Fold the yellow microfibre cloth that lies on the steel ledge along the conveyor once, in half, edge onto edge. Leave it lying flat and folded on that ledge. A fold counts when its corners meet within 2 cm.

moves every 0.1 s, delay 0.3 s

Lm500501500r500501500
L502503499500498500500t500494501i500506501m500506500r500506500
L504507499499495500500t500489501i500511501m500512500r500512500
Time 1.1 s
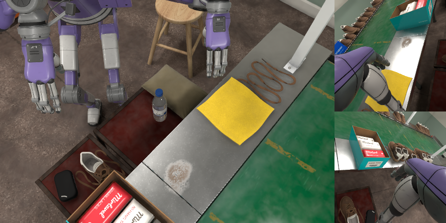C561 R432649350500600500506500400096t515488623i521606624m504606625r487607622e356616371 L531666389500600500494500600096t515512623i521394624m504394625r487393622e531671464

L507512498499491499500t500488501i500512501m500512500r500512500
L510516497499487499500t500487500i500512500m500512500r500512500
L510520496498486499500t500488500i500511500m500512500r500512500
L510523496498485499500t500488500i500511500m500512500r500512500
L510523497498485499500t500488500i500511500m500512500r500512500
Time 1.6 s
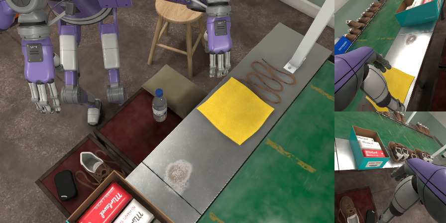C561 R432649350500600500506500400096t515488623i521606624m504606625r487607622e356616371 L534670388501600499484501599078t515500624i521407626m504406625r488406622e530673465

L509525497498485499500t500489500i500511500m500512500r500512500
L508526497498486499500t500490500i500507500m500505500r500505500
L508526497498487499500t500498500i500506500m500505500r500505500
L507526498498487499500t500498500m500503500r500503500
L506524498498488499500t500497499i500504499
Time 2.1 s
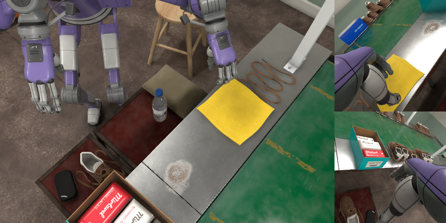C561 R432649351500600500506500400096t515488623i521606624m504606625r487607622e356616371 L539683386503600496457505590042t515482624i521425626m504425625r488425622e525680469

L505521498499490499500t501485497i500509498m500504499
L504521499499491500500t500498500i500501500m500501500
L503518499499492500500t500503501i500497501
L503516499499493499500
L502513499499495499500m500499500
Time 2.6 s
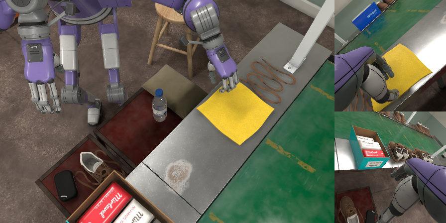C561 R432649350500600500506500400096t515488623i521606624m504606625r487607622e356616371 L543696385505600494438508578024t516471623i521434624m504430625r488428622e520686472

L501511499500496500500
L501506499
L500502500500499500500
hold
hold
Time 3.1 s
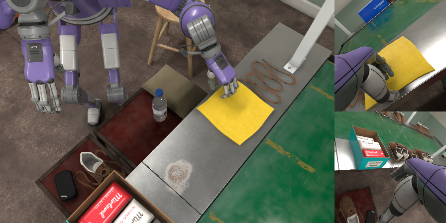C561 R432649351500600500506500400096t515488623i521606624m504606625r487607622e356616371 L544704385506600494430509571033t515477624i521429626m504429625r488428622e517690473

hold
L500501499
L499502497
L498502495
L498502495
L498503496
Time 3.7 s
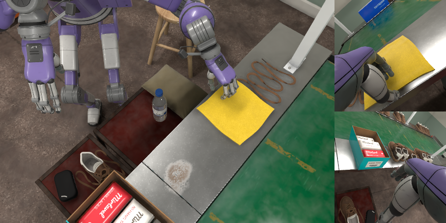C561 R432649351500600500506500400096t515488623i521606624m504606625r487607622e356616371 L544704384506600494430509571033t515477624i521429626m504429625r488428622e517690473

L499505498
L499506500
L500506501
L500500500
hold
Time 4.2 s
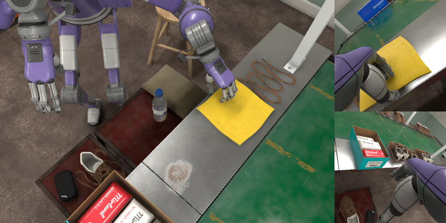C561 R432649351500600500506500400096t515488623i521606624m504606625r487607622e356616371 L543706383506600494430509571033t515477624i521429626m504429625r488428622e517690472

hold
hold
hold
hold
Lt500495500i500506500m500504500r500505500
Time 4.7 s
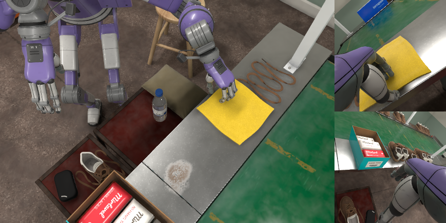C561 R432649350500600500506500400096t515488623i521606624m504606625r487607622e356616371 L543706383506600494430509571033t515477624i521429626m504429625r488428622e517690472

L500500501499501500500m500505500
Lt500495500i500506500m500505500r500505500
L500501500t500495500i500506500m500505500r500505500
L500502499i500506500m500505500r500505500
L500503500t500496500i500507500m500505500r500505500
L501504500t500495500i500507500m500505500r500505500
Lt500495500i500507499m500505500r500505500
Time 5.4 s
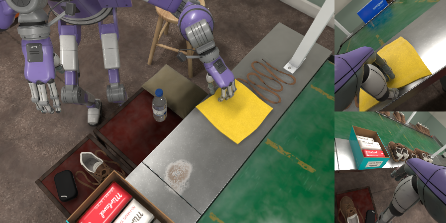C561 R432649351500600500506500400096t515488623i521606624m504606625r487607622e356616371 L543706383506600493430509571021t515472625i521436626m504435625r488435622e517691472

Lt500494500i500508499m500505500r500505500
L500503500t500494499i500507499m500505500r500505500
Lt500492499i500507499m500505500r500505500
Lt500496499i500504499m500505500r500506500
Lm500506500r500506500
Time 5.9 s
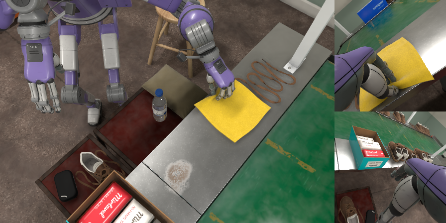C561 R432649351500600500506500400096t515488623i521606624m504606625r487607622e356616371 L543706383506600493430509571009t515468625i521445626m504443625r488443622e517691472

Lm500506499r500505500
Lt500494499i499505499m500502499
Lt501487497i499509497m500502498
Lt501480494i498513495m500503498
Lt502477492i498515494m500505497
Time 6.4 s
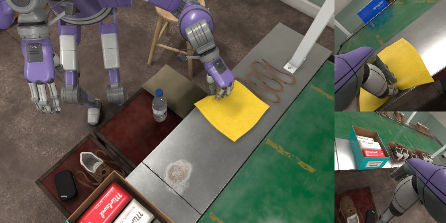C561 R432649351500600500506500400096t515488623i521606624m504606625r487607622e356616371 L543706382506600493430510571005t515468625i522447626m504449626r487451622e517691472

hold
hold
L501494499m501505498
L503486498501500500500
L506479494503500502500
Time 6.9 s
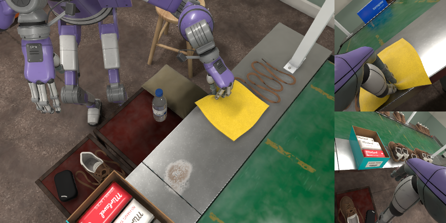C561 R432649351500600500506500400096t515488623i521606624m504606625r487607622e356616371 L543706383506600493430510571000t513464624i520449626m503449625r487453622e517691472

L510476490505500505500
L514477485506500506500
L516481482507500506500
L518485480508501507500
L519490478509501509500
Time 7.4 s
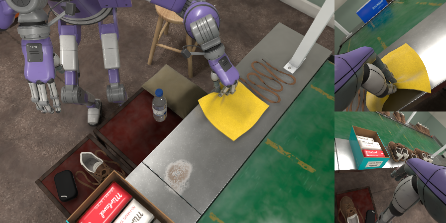C561 R432649351500600500506500400096t515488623i521606624m504606625r487607622e356616371 L545698380503600497430504571000t513464624i520449626m504449625r487453622e523685466

L520497477510501510500
L520503478510500510500
L517507483508499508500e507466477
L516510487506499506500e499492476
L512513487504500505500
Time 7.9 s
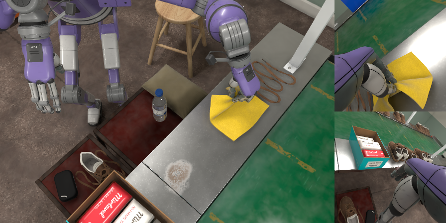C561 R432649350500600500506500400096t515488623i521606624m504606625r487607622e356616371 L555691370487598514432481571000t513464624i520450626m504449625r487453622e535664451

L510515488504501504500
L507515490503501502500
L505513493502500501500
L504512495
L504510496
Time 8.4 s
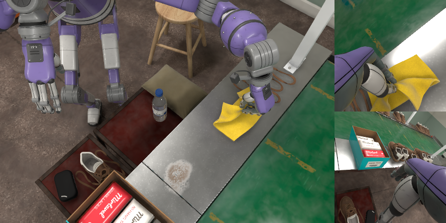C561 R432649350500600500506500400096t515488623i521606624m504606625r487607622e356616371 L563697363474593526436463567000t513464625i520450625m504449625r487453622e535659436

L502507497
L501503498
hold
L500500500
hold
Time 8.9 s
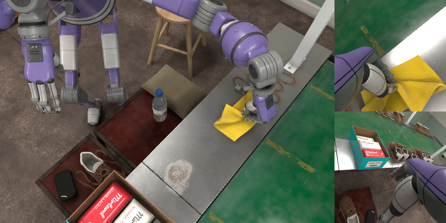C561 R432649350500600500506500400096t515488623i521606624m504606625r487607622e356616371 L565703360473592528436461566000t513464625i520450625m504449625r487453622e533662431

hold
Lt503484494i500509496m501503498r500498500
Lt502495498i501497500m500494500r500492500
Lt502507499i501486500m500485500r499482500
Lt501511500i500482501m500485500r500485500
Lt501512500i500484499m500488500r501491499
Lt500506500i500493499m500495500r501493500
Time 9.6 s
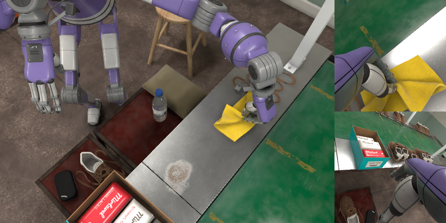C561 R432649350500600500506500400096t515488623i521606624m504606625r487607622e356616371 L565703360473592527436462566001t514464624i521449626m504447625r487450622e533662431

Lt500502500
Li500501500
hold
hold
hold
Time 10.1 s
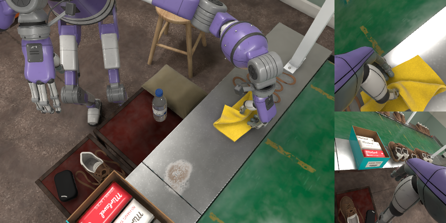C561 R432649351500600500506500400096t515488623i521606624m504606625r487607622e356616371 L565703360473592527436462566028t515475624i521431625m504431625r488432622e533662431

hold
L500499500
hold
L500498500
L501498500
L501497499
L501495498
L502491498
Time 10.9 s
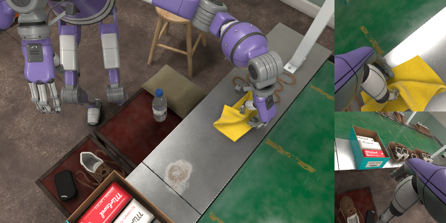C561 R432649350500600500506500400096t515488623i521606624m504606625r487607622e356616371 L565702360473592527436462566028t515475624i521432625m504431625r488431622e533662431

L503487498499500499500
L501480498497500497500
L499471500495500496500
L496465506494500494500
L491461511493500493500
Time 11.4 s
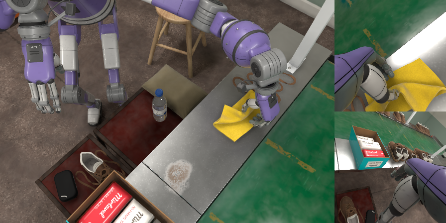C561 R432649350500600500506500400096t515488623i521606624m504606625r487607622e356616371 L566698359474593527436462567028t515475624i521432625m504431625r488431622e533661429

L487465514493500494500
L485475515494501495500e506488530
L484480514495501496500e501507517
L484482516495500496500
L479482523494500495500
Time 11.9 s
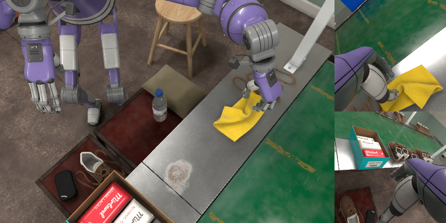C561 R432649351500600500506500400096t515488623i521606624m504606625r487607622e356616371 L563680363485598516432478570028t515475624i521432625m504431625r488431622e537652441

L474482530493500494500e492532514
L475486529494500494500e493524516
L480492523496499496500e495515514
L489498513e498506509
L496500505500500500500
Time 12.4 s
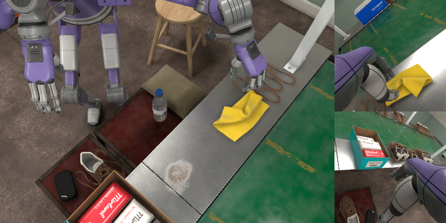C561 R432649350500600500506500400096t515488623i521606624m504606625r487607622e356616371 L552669373496600504431495572028t515475624i521432625m504431625r488431622e535664449

hold
L500501500
hold
hold
L506508497499500500500t500496500i500503500m500505500r500505500
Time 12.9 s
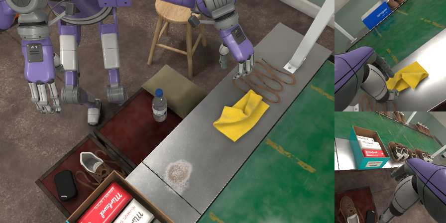C561 R432649351500600500506500400096t515488623i521606624m504606625r487607622e356616371 L546667379500600499431501572028t515475624i521432625m504431625r488431622e534669454

L512517495498500499500t500490500i500509500m500510500r500511500
L516529493496500499500t500489500i500510500m500511500r500511500
L518537492494500499500t500498500i500501500m500500499r500504500
L517541493495500499500t501493498i500503499m500502499r500503500
L515542494495500499500t500498500i500503500m500502500
L511540496496499498500t500498500i500502500m500501501
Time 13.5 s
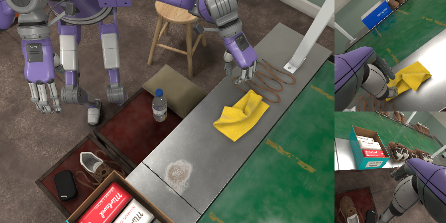C561 R432649350500600500506500400096t515488623i521606624m504606625r487607622e356616371 L551675377501600496431503572012t515467624i521439625m504440625r488440622e531674455

L508533497496499498500t500494498i499504499m500502500
L505525498t500501500i500499500m500499500
L504519498498500500500t500497499i500502499m500502499
L503514497t500504502i500499501m500501500
L502511496t500501500
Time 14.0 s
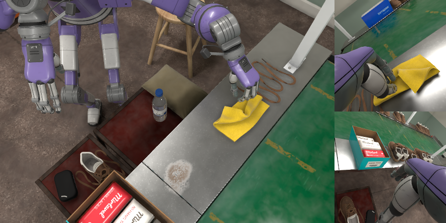C561 R432649350500600500506500400096t515488623i521606624m504606625r487607622e356616371 L558696374503599488431511571005t515462623i521443625m504441625r488443622e523687461

L504507494t501494498i500503499m500502499
L506503491t500500501i501500500m500499500r500501500
L507501488t500495499i500503499m500501500r500504500
L507501486t500491497i499505498m500502499
L507500484t501487495i499507498m500504499
